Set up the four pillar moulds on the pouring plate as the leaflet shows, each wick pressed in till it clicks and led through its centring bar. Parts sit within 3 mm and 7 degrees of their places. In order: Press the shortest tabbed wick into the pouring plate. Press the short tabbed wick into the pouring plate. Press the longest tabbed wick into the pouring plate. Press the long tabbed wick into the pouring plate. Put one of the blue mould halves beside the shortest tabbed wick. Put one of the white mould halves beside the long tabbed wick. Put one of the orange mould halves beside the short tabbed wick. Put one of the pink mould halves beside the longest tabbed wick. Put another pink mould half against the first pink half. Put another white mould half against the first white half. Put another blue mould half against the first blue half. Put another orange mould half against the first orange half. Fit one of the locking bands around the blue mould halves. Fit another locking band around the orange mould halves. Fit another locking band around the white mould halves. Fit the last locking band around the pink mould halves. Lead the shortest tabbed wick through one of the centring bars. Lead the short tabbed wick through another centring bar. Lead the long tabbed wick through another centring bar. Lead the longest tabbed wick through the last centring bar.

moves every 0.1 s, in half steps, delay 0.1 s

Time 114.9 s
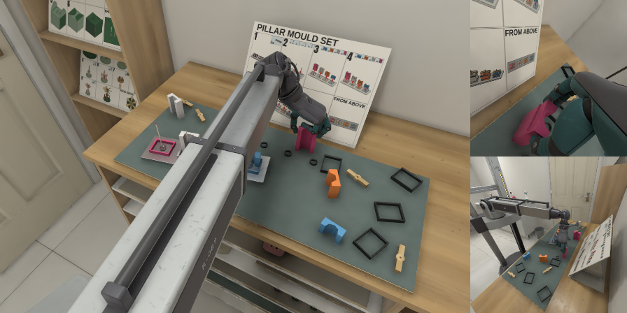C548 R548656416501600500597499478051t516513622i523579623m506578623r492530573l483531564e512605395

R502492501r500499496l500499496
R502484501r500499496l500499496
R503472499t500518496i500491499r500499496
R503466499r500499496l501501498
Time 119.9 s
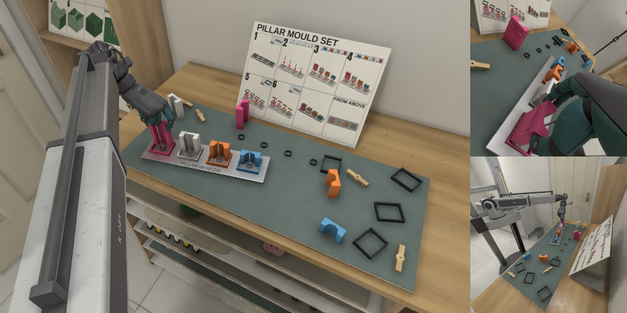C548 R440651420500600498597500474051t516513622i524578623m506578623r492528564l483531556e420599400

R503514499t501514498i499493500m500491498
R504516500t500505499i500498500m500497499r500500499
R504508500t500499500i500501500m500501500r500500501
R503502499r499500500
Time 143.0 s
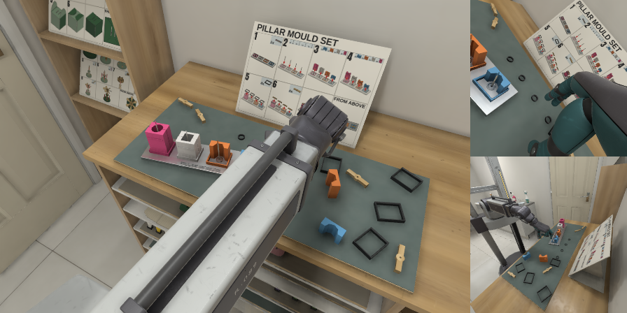C548 R537642378502600502491498600067t515506622i524589623m506589623r491531578l481532571e527592330

R569514394498426499500
R560522391497428501500
R550536395496432500500
R541548404496438500500
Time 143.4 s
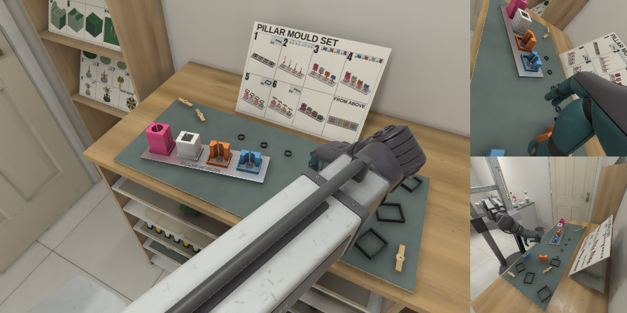C548 R550646356503600503443499582067t515506622i524589623m506589623r491531578l481532571e548595318

R529558429495454501500
R517562454495470501500
R509552475495484501500
R504536489494492503500
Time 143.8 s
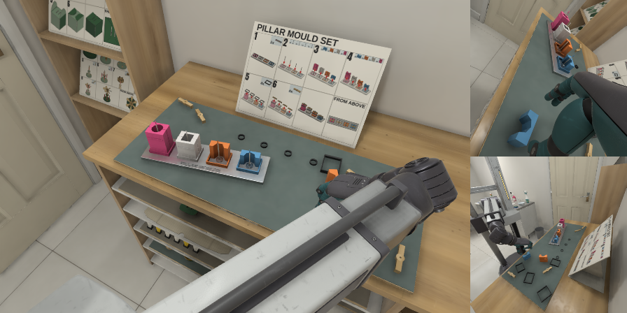C548 R554657345502600502425500566067t515506622i524589623m506589623r491531578l481532571e556605314

R501518498496496502500
hold
R502502501
hold
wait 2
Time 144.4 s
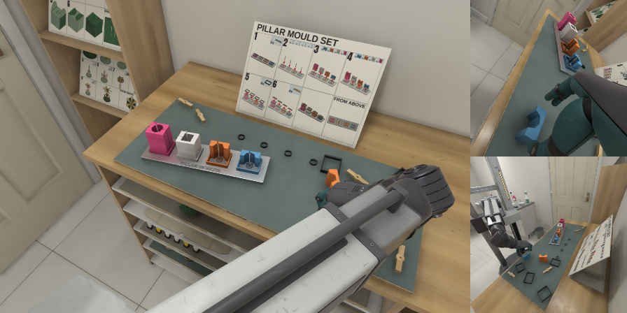C548 R554660345501600501424500565067t515506622i524589623m506589623r491531578l481532571e557607315

R500512500
R500526500t500502500m500498500
R500532500499502502500t500506500i500497500m500495500
R500530500t500509500i500494500m500492500
R502522501t500511500i500491500m500490500
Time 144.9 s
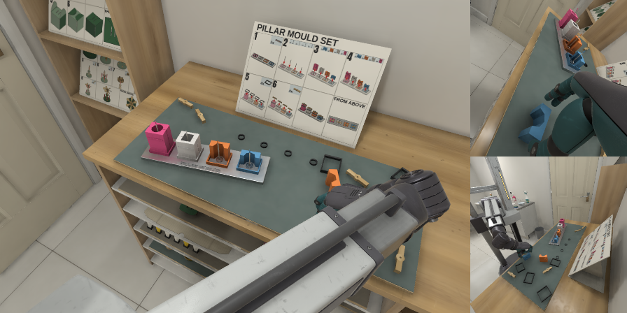C548 R554665345500600500424500565062t515510622i524587623m506585623r491531578l481532571e557612315

R502516501t500504500i500490500m500494500
Rt500494499i500496500m500499499
Rt500502499i500499500m500496499r500500499l501500499
Rt501511498i499497500m500493498r500499496l501500497
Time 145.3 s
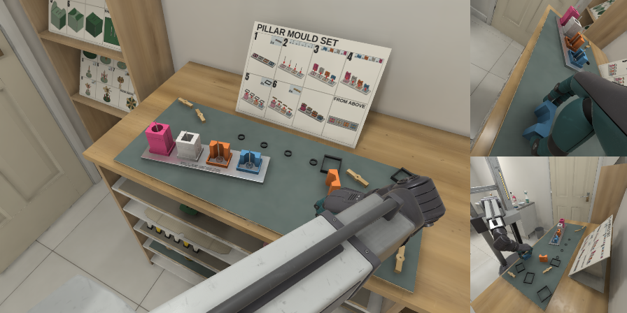C548 R553667345500600500424500566055t515510622i524580623m506580623r491531578l481532571e557613315

Rt501518498i499493500m500490498l502499496
Rt501515498i499492500r500499496l502499496
Rt501517497i499489499m499487498r500499496l502500496
Rr500499496l502500496
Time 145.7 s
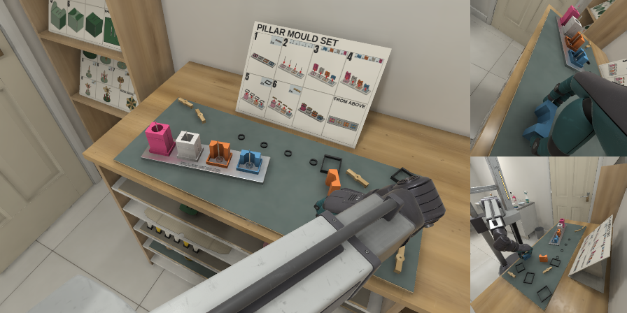C548 R554667345500600500424500566052t515513622i523579623m507579623r492530574l483531566e557613315

Ri499490499r500499496l501499496
R503494499i500491499r500499496l501499496
R503484499
R502472501t500518496m500489497r500499496l500500498
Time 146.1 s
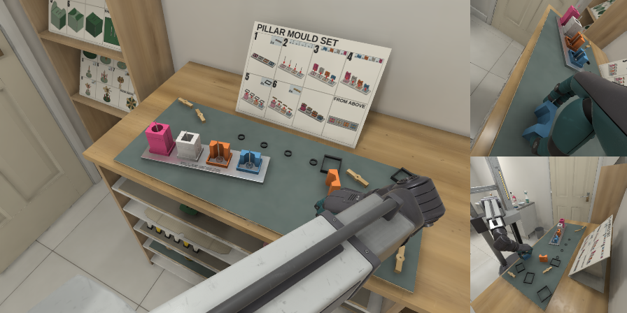C548 R554667345500600500424500565051t516513622i524579623m506578623r492529570l484530560e557612315

R500468500
R500470500r500499496l500501498
R502478501
R502488501
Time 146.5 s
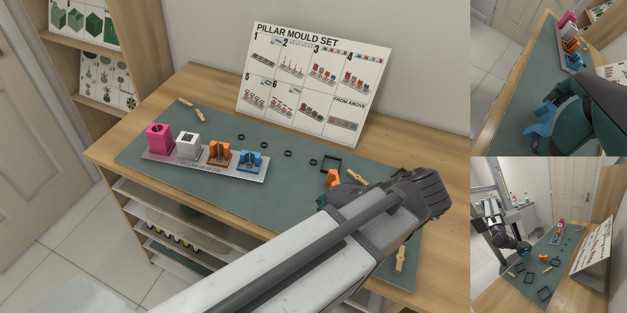C548 R553660345500600500424500565051t515513622i524579623m506579623r492528567l483531558e557607315

Rm500488497r500500497
hold
hold
R502480504502504497500
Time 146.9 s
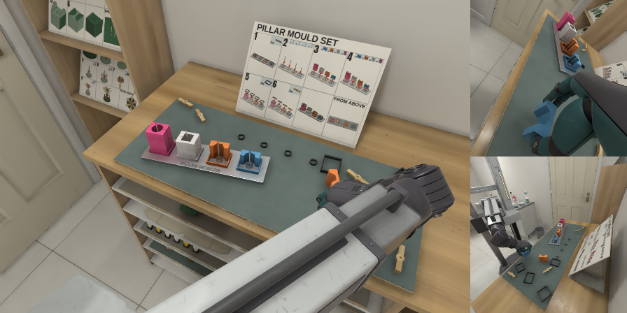C548 R553660345500600500424500566051t515513622i524579623m507579623r492528565l483531557e557607315

R502456508503510495500
R503430523505526496500
R504420541504542498500
R504422562504558500500
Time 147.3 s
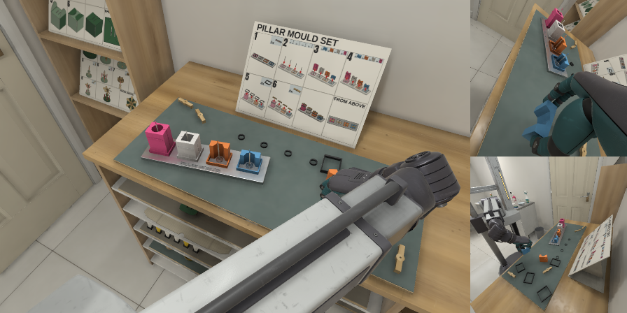C548 R554647349503600502437500578051t515513622i524579623m507579623r492528565l483531557e553596315

R503434575503568502500
R500448585503576502500
R493460588503580502500
R484468590506582501500
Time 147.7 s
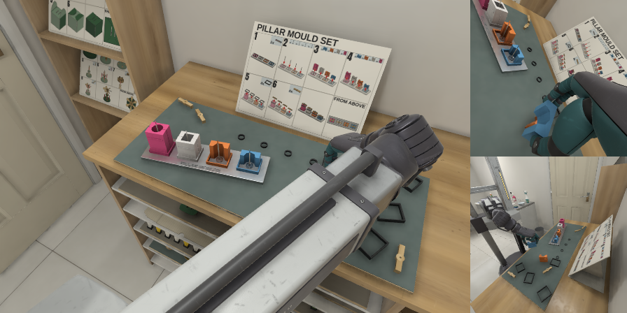C548 R553635366503600502484499599051t515513622i524579623m507579623r492528565l483531557e542587322

R475474589506582501500
R460476586505582503500
R450476580503582502500
R438480568503582502500
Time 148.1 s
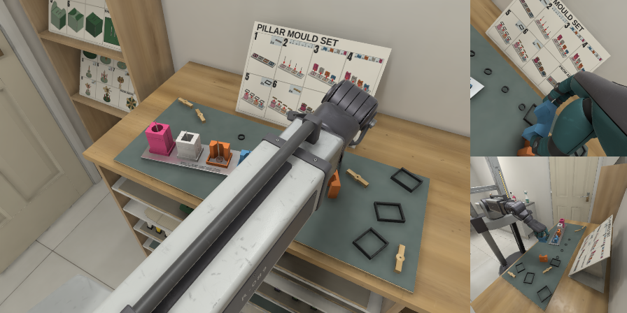C548 R546630383502600503541497591051t515513622i524579623m507579623r492528565l483531557e523583335

R428482558501582503500
R418488543501584503500
R415496532501584503500
R412510521498584503500
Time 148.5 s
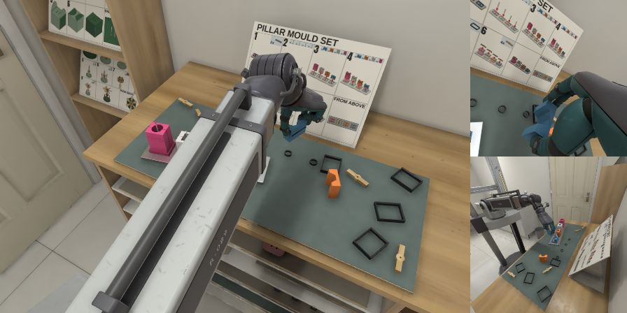C548 R529627393500600503586498552051t515513622i524579623m507579623r492528565l483531557e499581350

R412524512498584503500
R417546504496580502500
R425564499496572502500
R440586496495556504500
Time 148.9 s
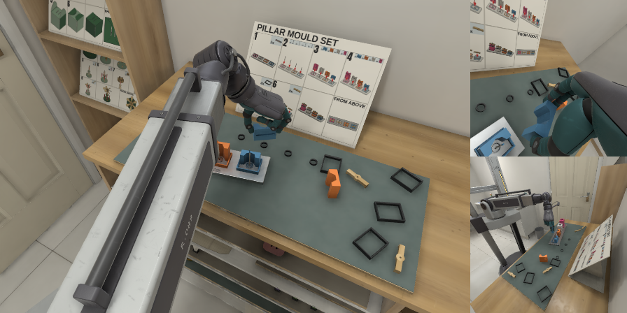C548 R511636394500600503600500498051t515513622i524579623m507579623r492528565l483531557e480587365

R456596496496542502500
R475594495496528502500
R488580498496516502500
R497556498
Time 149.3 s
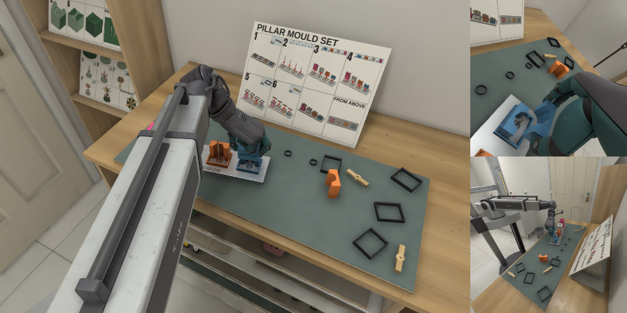C548 R504654394499600501597501476051t515513622i524579623m507579623r492528565l483531557e475602371

R500536500497502501500
R503516499
R503506499
hold
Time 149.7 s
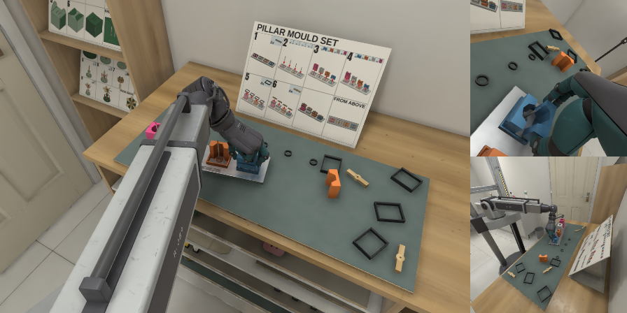C548 R504659394499600500597501475051t515513622i524579623m507579623r492528565l483531557e475606372

hold
R504502505499502502500
R508506509
R508508509
R506508506
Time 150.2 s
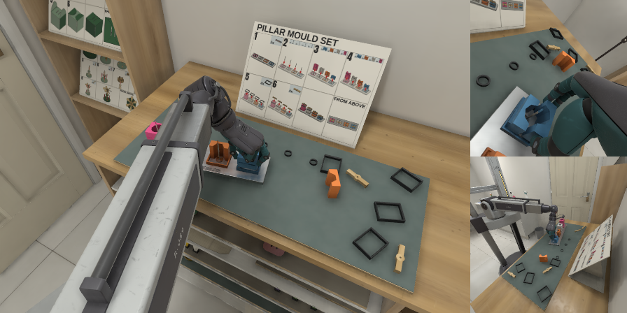C548 R505660395498600499597502474051t515513622i524579623m507579623r492528565l483531557e476607374

R503508502
R502510501
R503512499
R503514499t499513498i499493500m499491498r500501499
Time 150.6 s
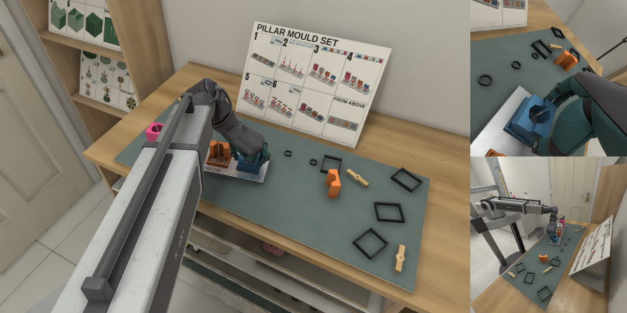C548 R505663395498600499597502474051t515513622i524579623m507579623r492528565l483531557e476609374

R503512499t500504500i500498500m500497500r500500499
R502510501t500499500i500501500m500501500r500499500
Rr500499500
Ri500501500m500501500
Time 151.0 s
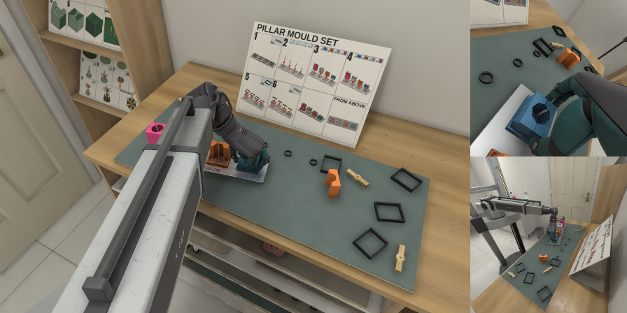C548 R505664395498600499597502474055t515511622i524581623m507581623r492527566l483531557e476610374

Rt500499500i500501500m500501500
Rt500497500i500503500m500503500r500501499
Rt500493500i500507500m500508500r500501502l500500502
Rr499502507l499500505
Rt500498500m500504500l499501510
Rl499501507
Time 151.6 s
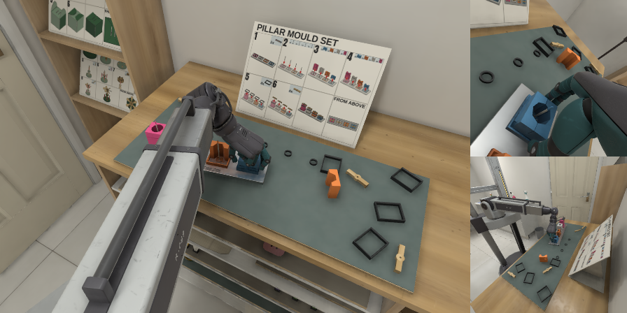C548 R505665395498600499597502474068t515505622i524588623m507588623r492529570l483531560e476610374

Rt500502500r500502505l500501505
Rr500501503
R503488499r500501503l500501502
R503466499r500501502l500501502
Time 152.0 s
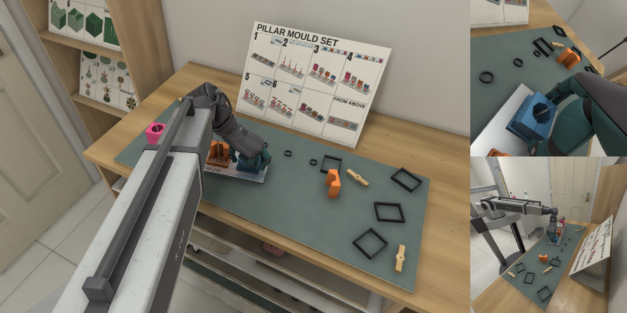C548 R505664395498600499597502474067t515507622i524588623m507588623r492530576l482532567e476610374

R519448495500486500500r500501502l500501502
R546440487501460498500l500500503
R573452477501436498500t500499500i500501500m500501500
R588474472500420500500
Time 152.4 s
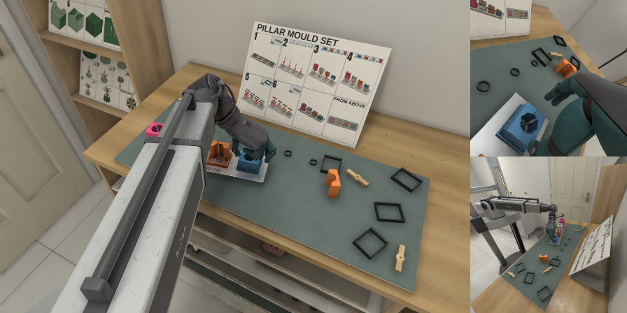C548 R511654394499600499600501492067t515507622i524588623m507588623r492532578l482533569e482601365

R596494469500412500500
R600502470503410499500
R600504470503410499500
R598504469503410499500
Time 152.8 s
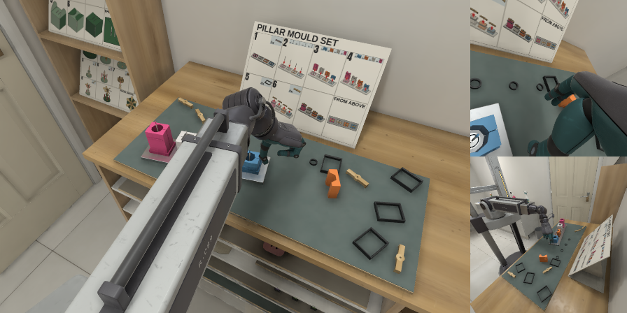C548 R530652388499600498585502552068t515506622i524589623m507589623r492532578l482532570e503600346

R600504470504410500500
R600504470504412500500
R594506473504420500500
R580508477504432500500
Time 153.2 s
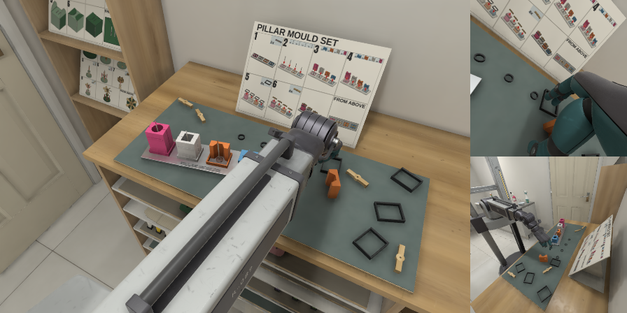C548 R550653382500600499538501593068t515506622i524589623m507589623r492532578l482532570e531601335

R558512483503448502500
R536514489502468501500
R519514495500484500500
R508508498
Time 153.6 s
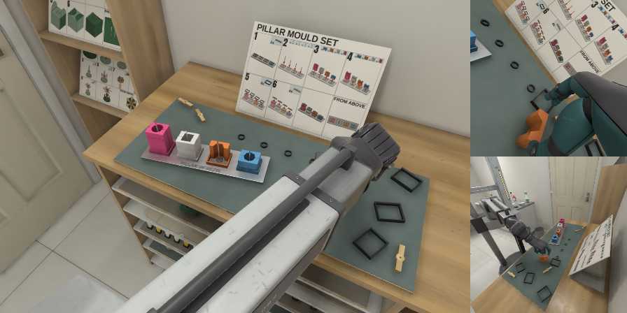C548 R560656378500600500506500600068t515506622i524589623m507589623r492532578l482532570e545604333

hold
hold
R503514502
R505526503500498500500t500502500m500499500
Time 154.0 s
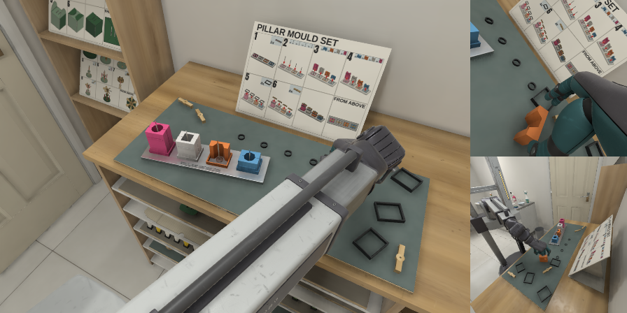C548 R561656378500600500505500600068t515506622i524589623m507589623r492532578l482532570e546605333

R503532502t500506500i500496500m500495500
R503528499t500509500i500493500m500492500
R503520499t500511500i500491500m500490500
R503514499i500490500m500495500
